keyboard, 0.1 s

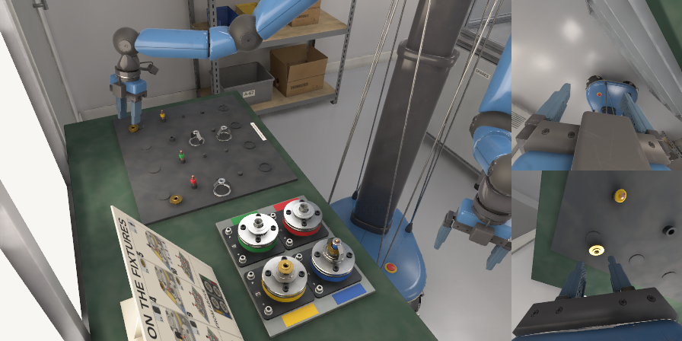R -365 641 956, -14 98 -13, 88 7 -47, 42. L 463 658 492, 0 100 0, -87 0 49, 94. Base. Camera 704, 2 66 75, 100 -2 0

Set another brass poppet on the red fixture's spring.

R> f9
